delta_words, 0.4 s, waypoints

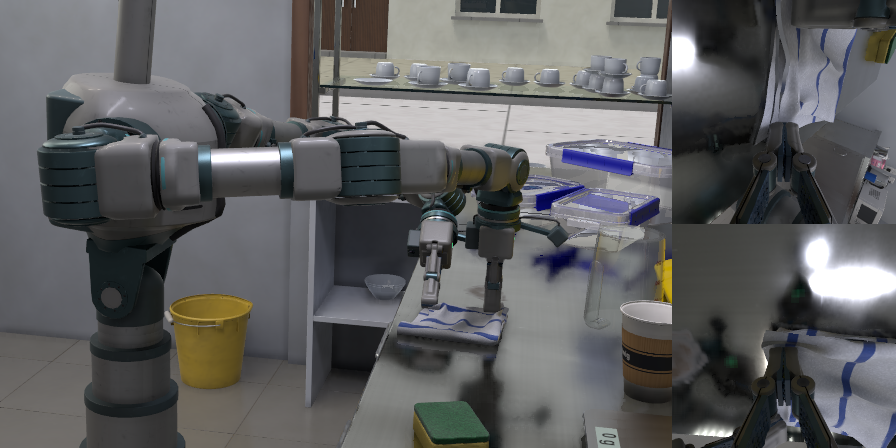R 259 475 1470, 1 100 8, -18 8 -98, 0. L 164 482 1505, -14 61 -78, -11 -79 -60, 0. Base. Camera 501, 1 24 97, 100 -3 0

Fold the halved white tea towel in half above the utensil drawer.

R left 15 up 17 near 44 L down 3 tipaway 0 B500500500
